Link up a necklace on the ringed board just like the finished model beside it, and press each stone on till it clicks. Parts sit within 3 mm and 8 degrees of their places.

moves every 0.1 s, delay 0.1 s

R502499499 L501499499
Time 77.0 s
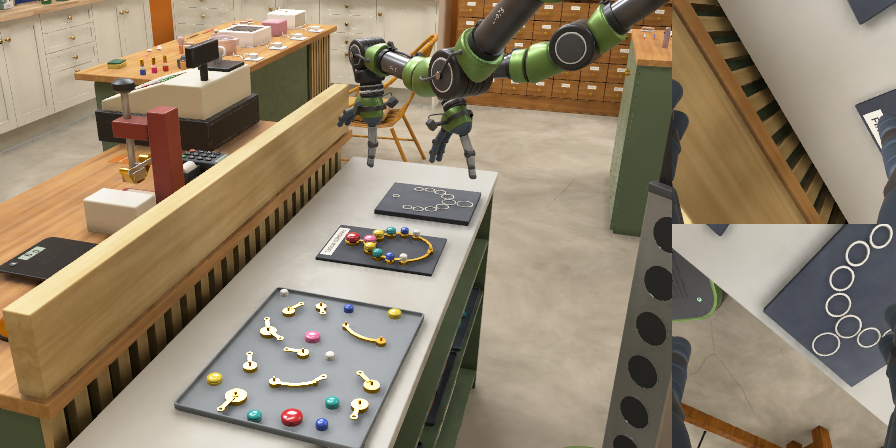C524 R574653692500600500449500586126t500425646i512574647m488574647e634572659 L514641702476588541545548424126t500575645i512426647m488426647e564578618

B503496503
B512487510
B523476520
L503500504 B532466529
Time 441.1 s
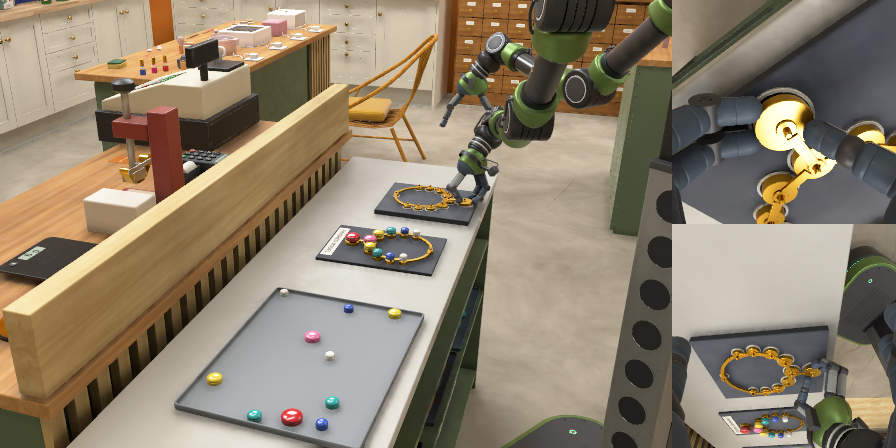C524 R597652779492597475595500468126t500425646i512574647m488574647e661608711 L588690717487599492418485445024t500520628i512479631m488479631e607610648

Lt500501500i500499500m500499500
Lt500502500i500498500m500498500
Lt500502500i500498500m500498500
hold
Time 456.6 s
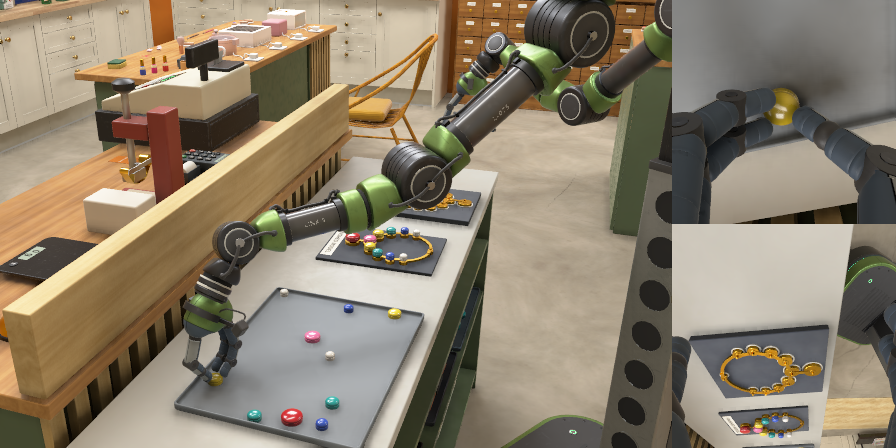C524 R597652778492597475595500468126t500425646i512574647m488574647e660620713 L447687518501600501435501424009t500513644i512487645m488487646e537612561

Lt500500501i500501501m500501501
Lt500499501i500502501m500503501
Lt500499501i500502501
Lt500497501i500504500m500504500
Lt500497501i500505500m500499500
Lt500501500i500498500m500498500
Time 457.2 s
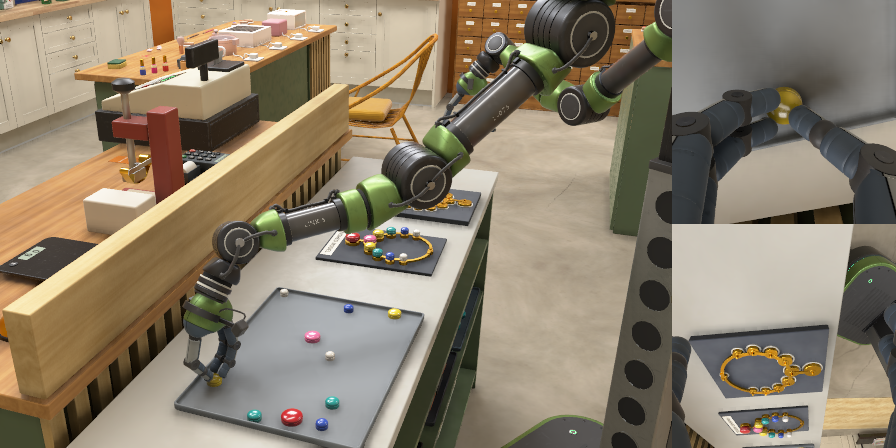C524 R597652778492597475595500468126t500425646i512574647m488574647e660620713 L447687518501600501435501424005t500511646i512489647m488489647e537612561

L502498500t500506500i500495500m500495500
L502496500t500503500i500497500m500499500
L502492500t500511500i500491500m500493500
L502488500t500502500i500498500m500498500
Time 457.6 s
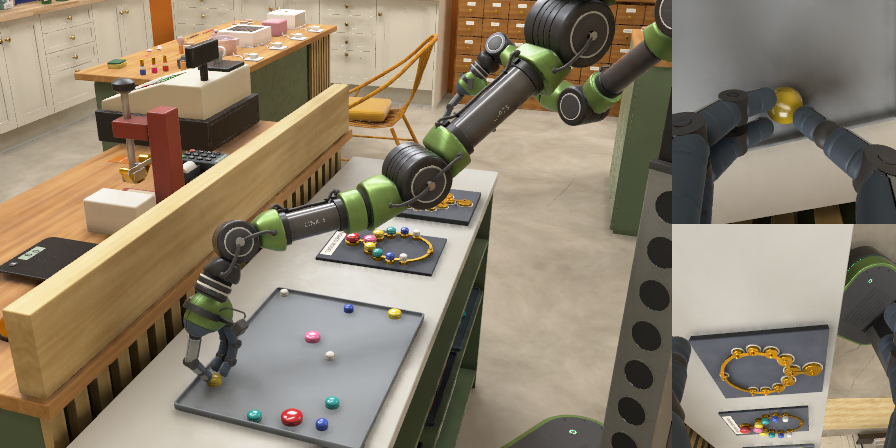C524 R597652778492597475595500468126t500425646i512574647m488574647e660620713 L447686518501600501435501424013t500516646i512486647m488486647e538612561

L502487500t500509500i500491500m500490500
L502489500t500508500i500491500m500490500
L501493500
L501496500m500495500
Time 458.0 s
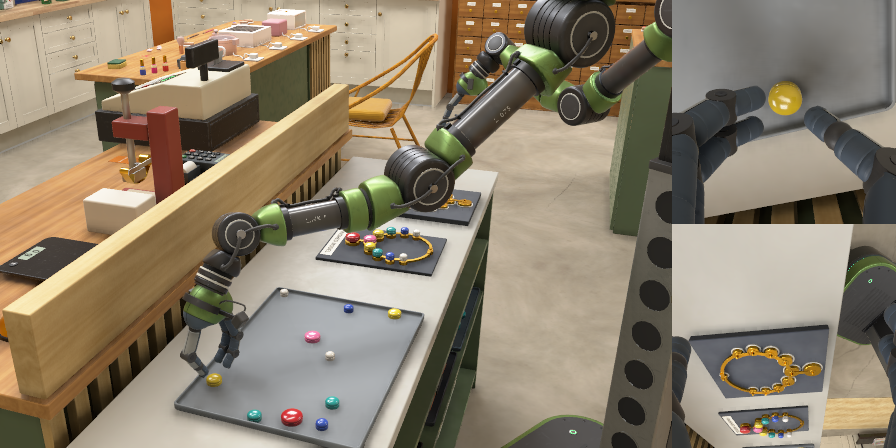C524 R597652778492597475595500468126t500425646i512574647m488574647e660620713 L447683518501600501435501424032t500526646i512476647m488476647e539613561

hold
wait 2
Lt500504501i500496501m500496501
Lt500517504i500483504m500483504
Lt500530503i500466503m500468503
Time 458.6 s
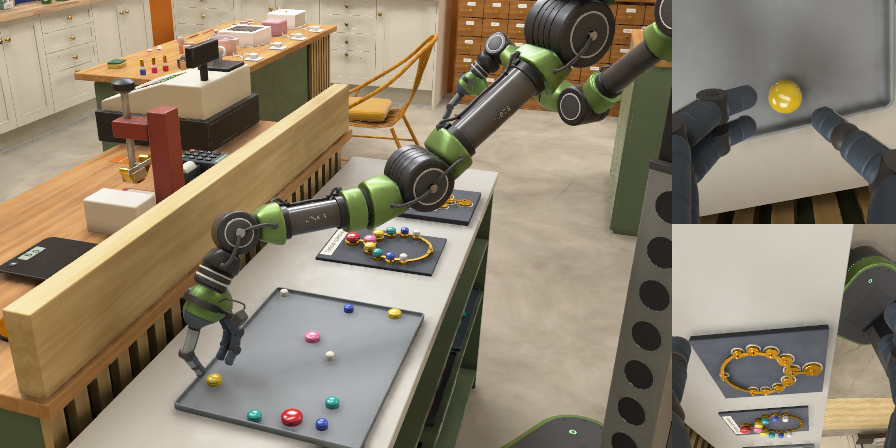C524 R597652778492597475595500468126t500425646i512574647m488574647e660620713 L447683518501600501435501424053t500536648i512465649m488465649e539613561

Lt500539500i500462500m500463500
Lt500534496i500466496m500467496
Li500480496m500479496
hold
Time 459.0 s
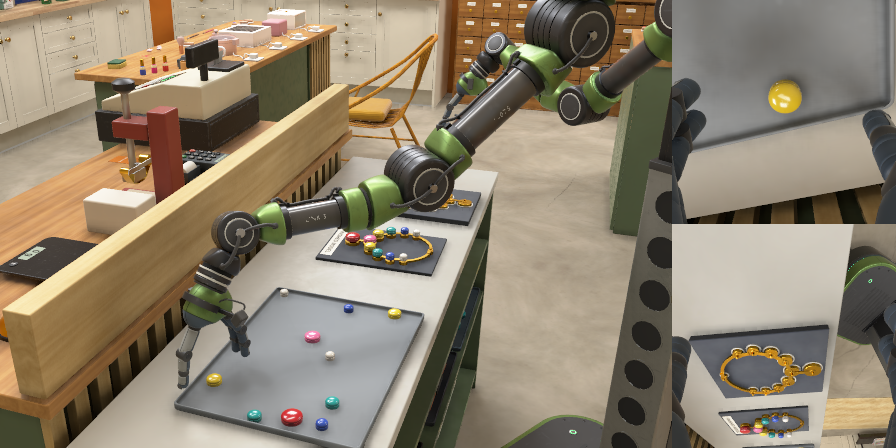C524 R597652778492597475595500468126t500425646i512574647m488574647e660620713 L447683518501600501435501424125t500572646i512429648m488430648e539613561

Lt500503499
hold
L502498500
Re499502502 Le500504500
R502498500e498505502 Le500509501
Re498509504 Le500514501
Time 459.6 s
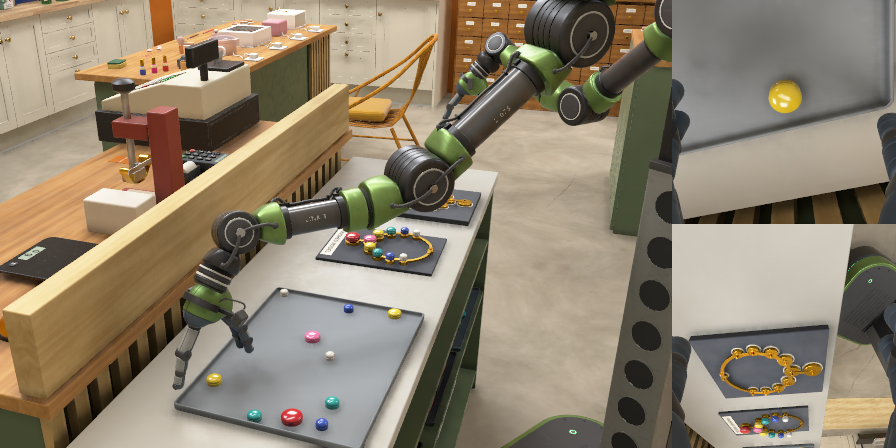C524 R597652778492597475595500468126t500425646i512574647m488574647e660620714 L447683518501600501435501424126t500575645i512426647m488427647e539615561

Re497511504 L501498500e500517501
Re497514505 Le500520501
Re496516506 Le500523501
R501499499e496517506 Le500525500
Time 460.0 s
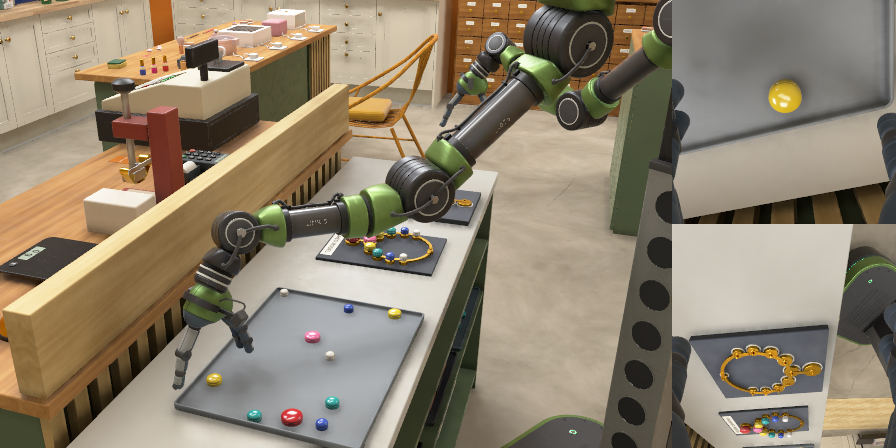C524 R597652778492597476595500468126t500425646i512574647m488574647e659625715 L447683518501600501435501424126t500575645i512426647m488427647e540622562

Re496517507 Le499525500
Re495516507 Le498524500
Re496516507 Le498523500
Re496515507 Le497521500
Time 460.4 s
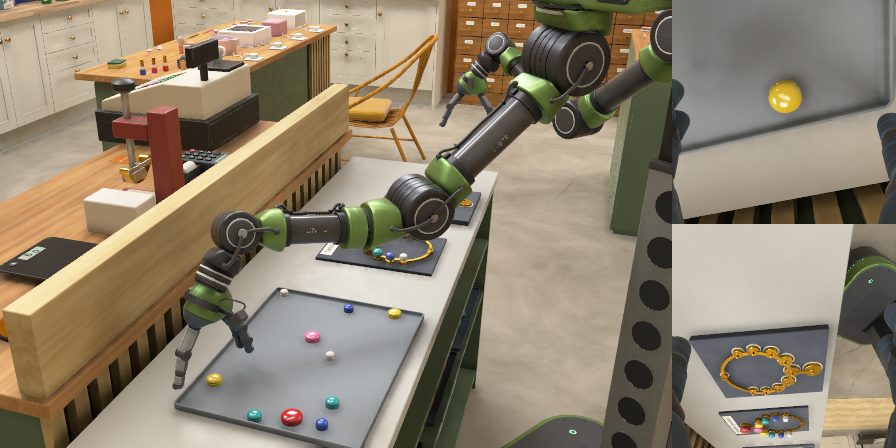C524 R597652778492597476595500468126t500425646i512574647m488574647e658632717 L447683518500600501435501424126t500575645i512426647m488427647e540631562

Re496513507 Le497519500
R502500500e496511506 L502499500e497515500
Re497509505 Le497512500
L502500500
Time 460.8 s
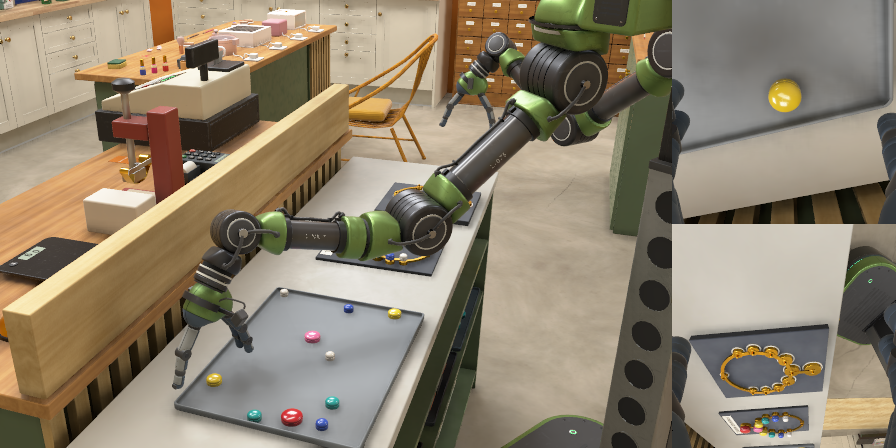C524 R597652778492597476595500468126t500425646i512574647m488574647e657636719 L447682518501600501435501424126t500575645i512426647m488427647e539637561

R501500500e498503503 Le498505500
hold
hold
hold
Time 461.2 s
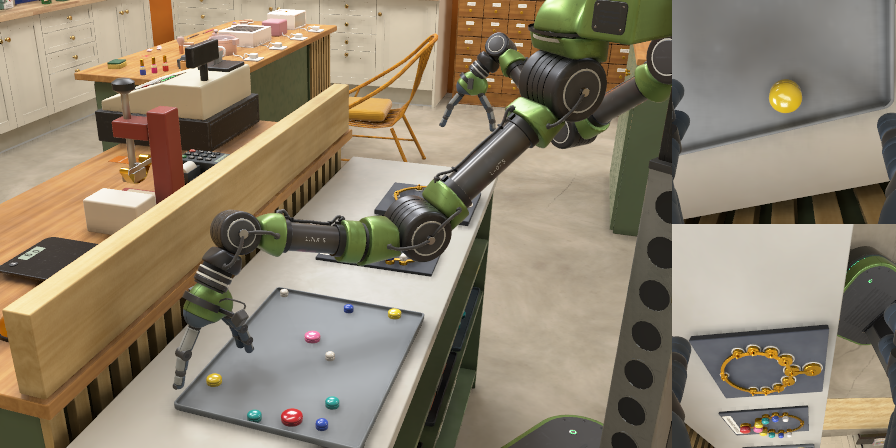C524 R597652778492597475595500468126t500425646i512574647m488574647e656637719 L447683518501600501435501424126t500575645i512426647m488427647e539639561

hold
L501499500501500499500t500496500i500503500m500503500
L501499499502500499500t500488500i500511500m500511500
L501499499503500497500t500488500i500511500m500512500
L501500499504500497500t500488500i500510500m500511500
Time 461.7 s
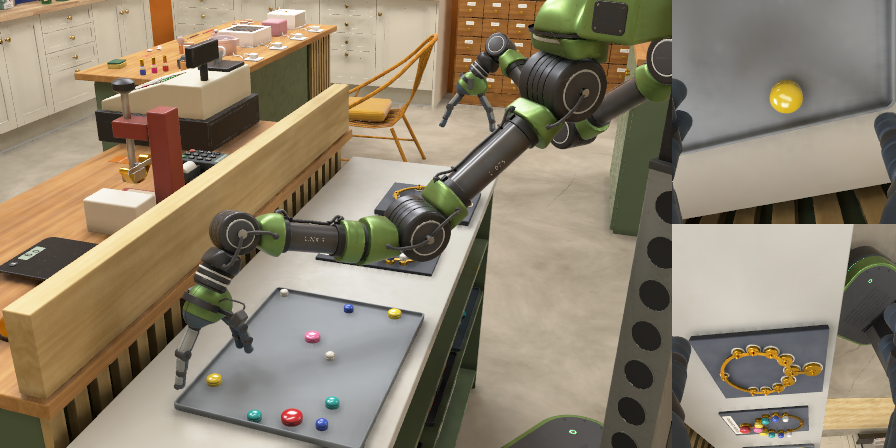C524 R597652778492597475595500468126t500425646i512574647m488574647e656637719 L447683518502600502435503424117t500568646i512433647m488433647e538637561

L500500499505500496500t500489500i500510499m500510499
L501501498506500495500t500488500i500510500m500511500
L500501497506500495500t500488500i500510500m500511500
L501503498506500495500t500489499i500511500m500512499
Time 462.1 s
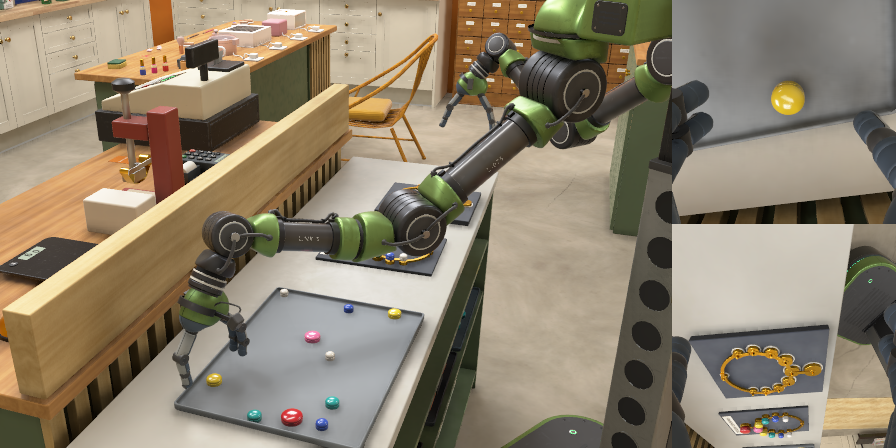C524 R597652778492597475595500468126t500425646i512574647m488574647e656637719 L447683518507599509435511425091t500554646i512445647m488446647e534632558

L500505498505500495500t500488494i500511498m500512495
L500506499504500496500t500488489i500511494m500512491
L501506500503500497500t500487485i500512488m500513485
L502506500t500489489i500512486m500511488
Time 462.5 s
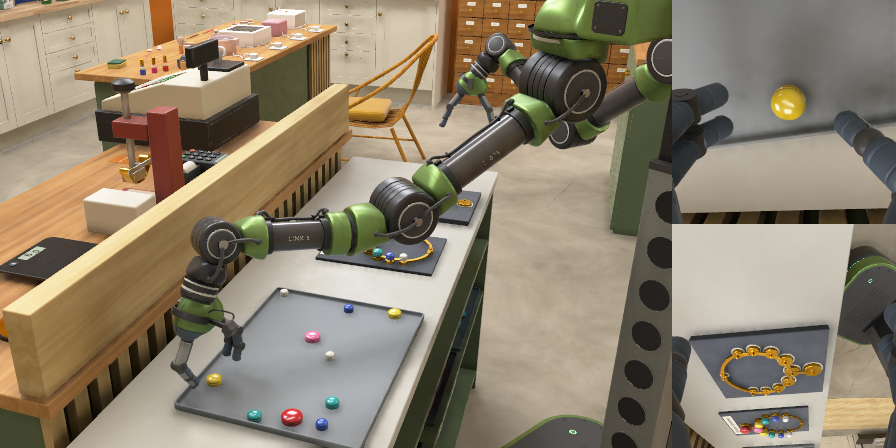C524 R597652778492597475595500468126t500425646i512574647m488574647e656637719 L447686518514598515436520426057t500537636i512461642m488464638e531625556

L501504500t500489493i500511489m500510492
L501504500t500490497i500510494m500510497
L501501500t500494499i500510498m500506499
Lt500495500i500506499m500505500
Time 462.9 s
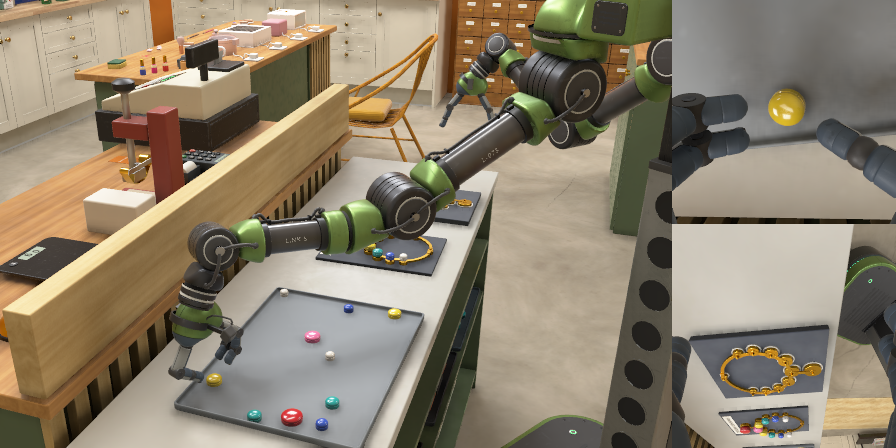C524 R597652778492597475595500468126t500425646i512574647m488574647e656637719 L447687518514598515436521426035t500526629i512473631m488474631e530624555

Lt500499500i500502500m500501500
Lt500496499i500502499m500503499
Lt500499500i500502500m500502500
L502499500t500496498i500504499m500503499
L502502500t500500501i500500501m500500501
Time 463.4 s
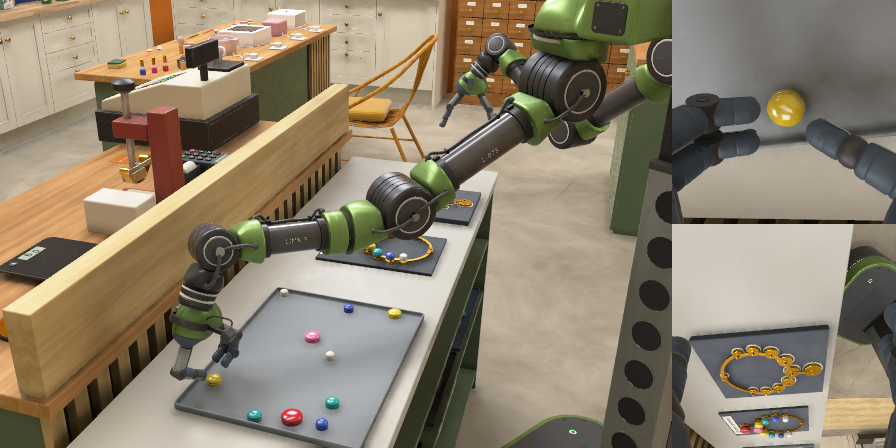C524 R597652778492597475595500468126t500425646i512574647m488574647e656637719 L447688518514598515436521426025t500521628i512479630m488479630e530624555

L502504501i500500501
L502506501i500499500
L502505501
L502505500
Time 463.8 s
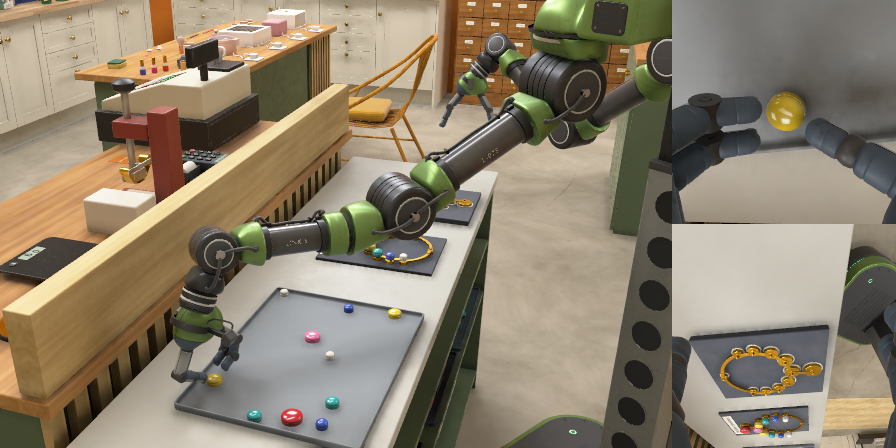C524 R597652778492597475595500468126t500425646i512574647m488574647e656637719 L447690518514598515436521426026t500522630i512479631m488478631e531624555

L502505500
L502505500
L502504500
L502503500
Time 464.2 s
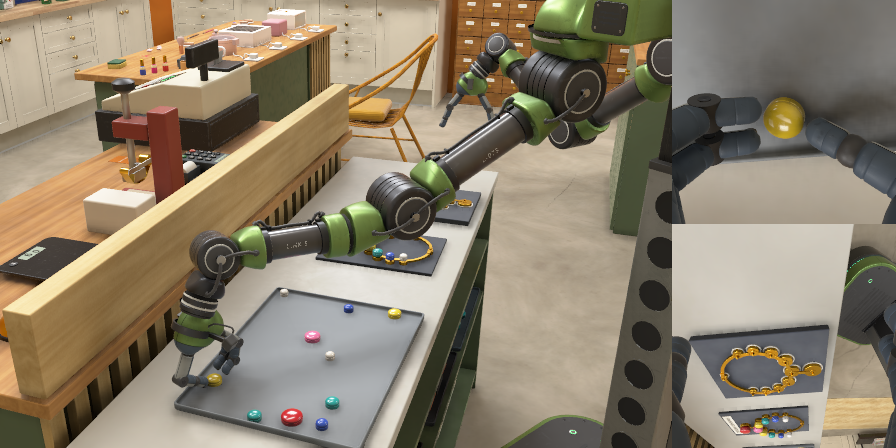C524 R597652778492597475595500468126t500425646i512574647m488574647e656637719 L447692518514598515436521426026t500522630i512478630m488478631e530624555

hold
L501501500
hold
L501501500
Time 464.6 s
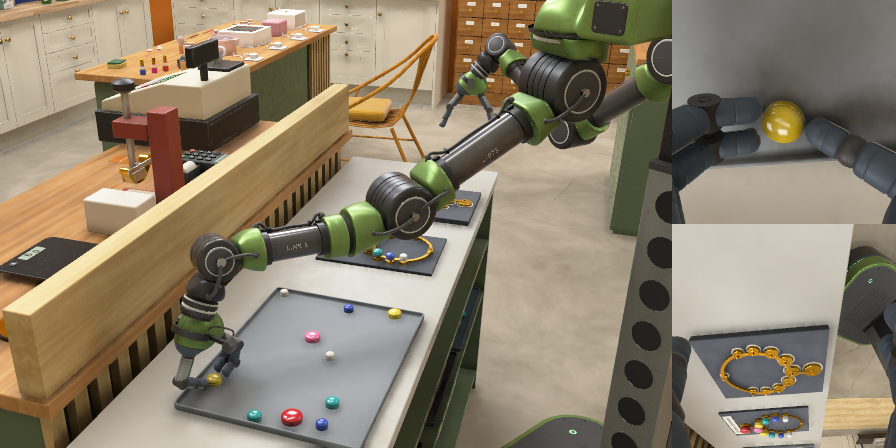C524 R597652778492597475595500468126t500425646i512574647m488574647e656637719 L447693518514598515436521426026t500522630i512478630m488478631e530624555

L502501500
Lt500501500
L502502500
hold
L501499500t500502501
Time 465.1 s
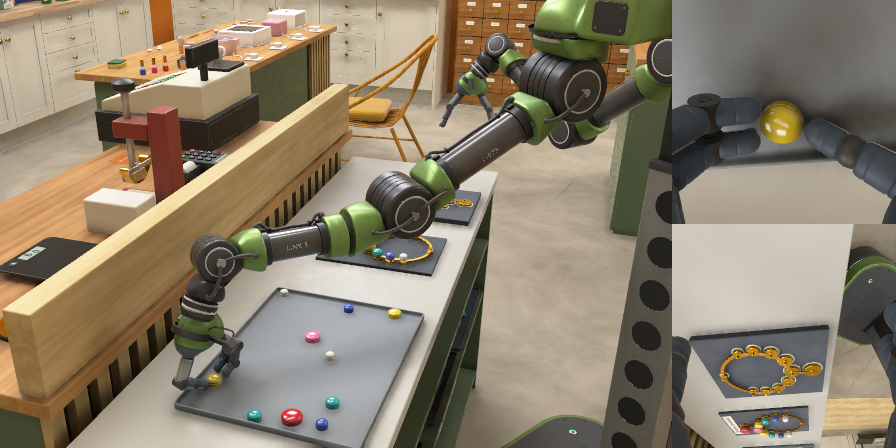C524 R597652778492597475595500468126t500425646i512574647m488574647e656637719 L447693518514598515436520426025t500521629i512478630m488478631e530624555

L502498500
hold
Lt500503501
hold
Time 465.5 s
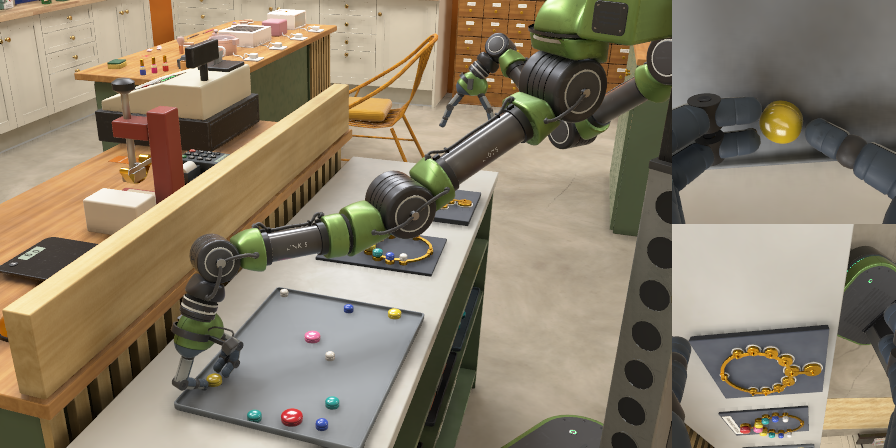C524 R597652778492597475595500468126t500425646i512574647m488574647e656637719 L447693518514598515436521426026t500522629i512478630m488478631e530624555

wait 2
L502500501t500501501
Lt500499501i500502500m500503500
Lt500496500i500505500m500505499
L502500500501500500500t500495500
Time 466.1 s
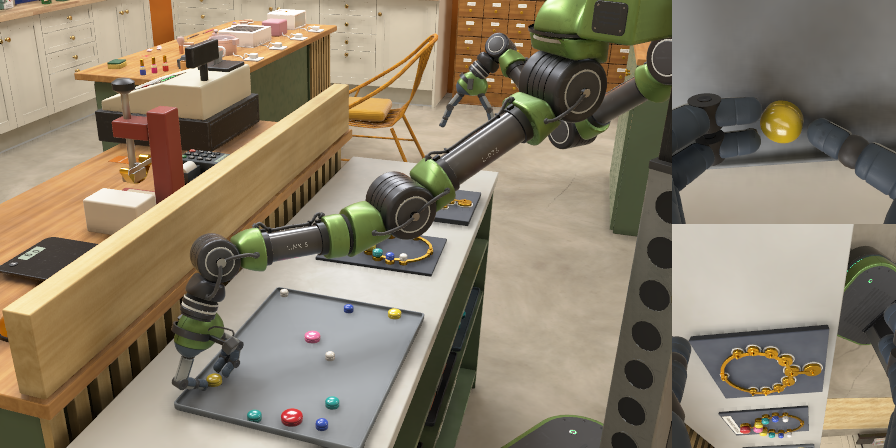C524 R597652778492597475595500468126t500425646i512574647m488574647e656637719 L447693518514598515436520426023t500521629i512481630m488481631e530624555

Lt500495500i500505500m500505500
Lt500498500i500505500m500500501
Li500501500m500501500
Lt500498499i500501499m500501499
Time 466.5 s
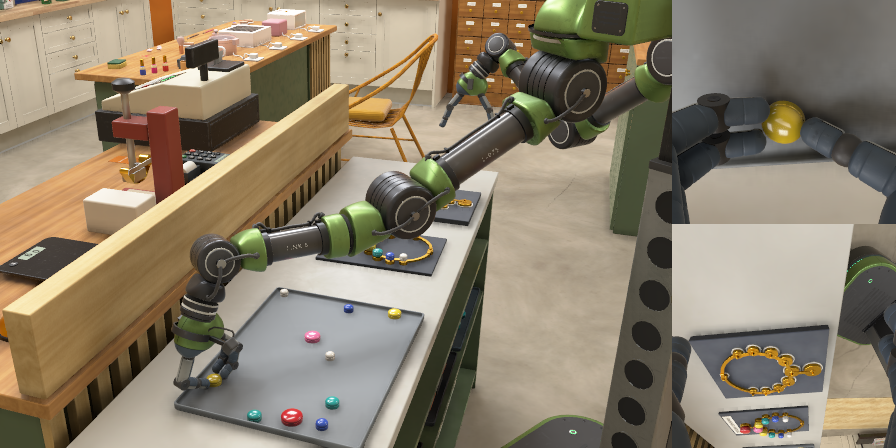C524 R597652778492597475595500468126t500425646i512574647m488574647e656637719 L447693518514598516436521426019t500519630i512483631m488482631e530624555

hold
Lm500502499
hold
L501500501
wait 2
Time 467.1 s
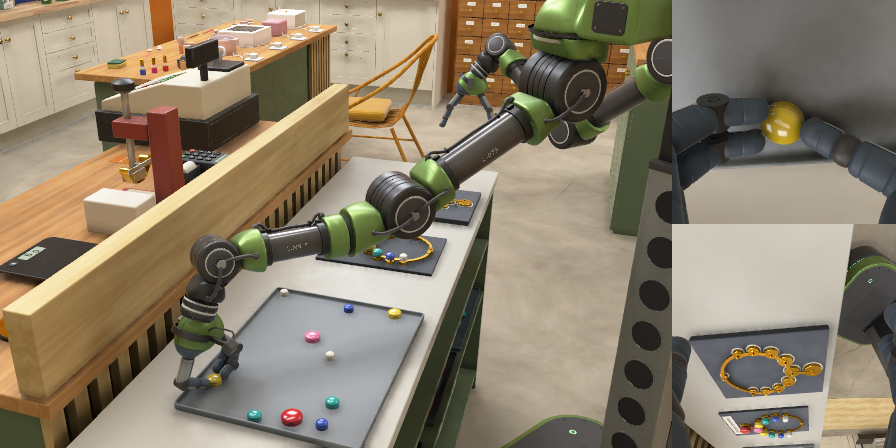C524 R597652778492597475595500468126t500425646i512574647m488574647e656637719 L447693518514598516436521426019t500518629i512483631m488481631e530624555

L502499500
hold
hold
hold
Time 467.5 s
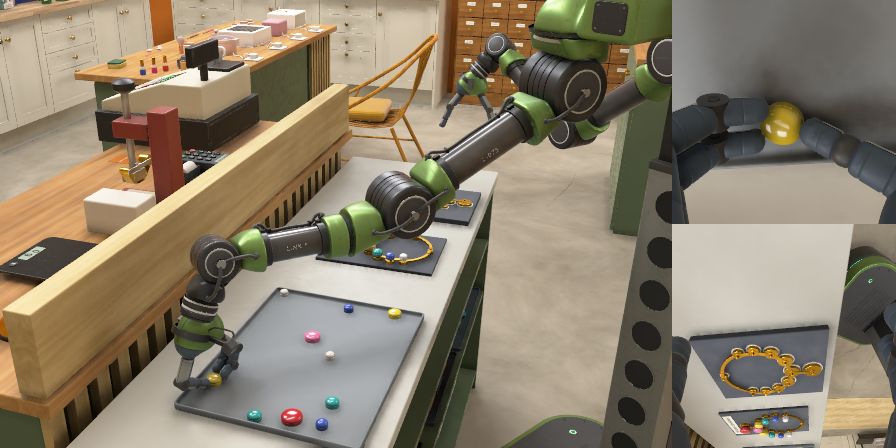C524 R597652778492597475595500468126t500425646i512574647m488574647e656637719 L447693518514598516436521426019t500518629i512483631m488481631e530624555

L502501500i500502499m500503499
Lm500504498
L502502500t500498499i500503498
L502503500
hold
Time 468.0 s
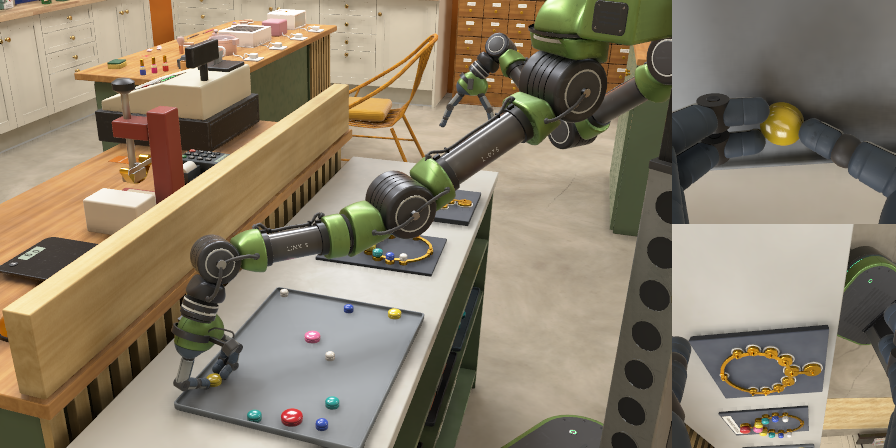C524 R597652778492597475595500468126t500425646i512574647m488574647e656637719 L447693518513598516436521426018t500518628i512483630m488481631e530624555

Lt500498500i500504499m500505498
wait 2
L502501501
L502499501
L502497501
L502495501
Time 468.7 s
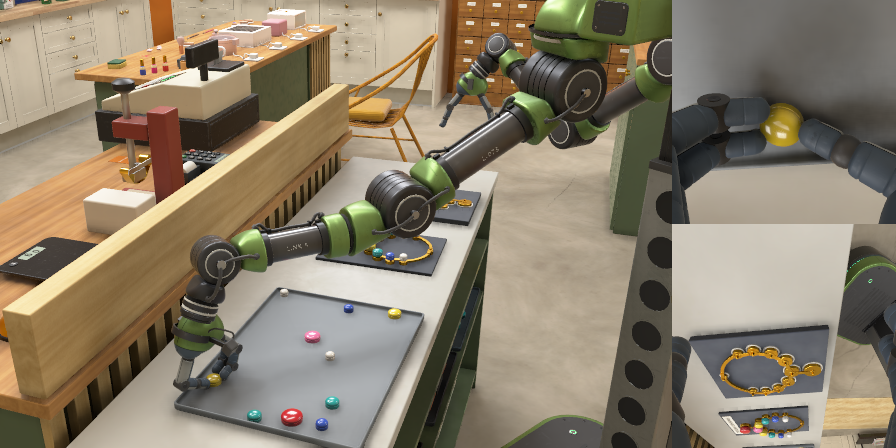C524 R597652778492597475595500468126t500425646i512574647m488574647e656637719 L447693518514598516436521426018t500518628i512483631m488482631e530624555

L502494501
L502492500t500499500i500502499m500503498
hold
L502495499
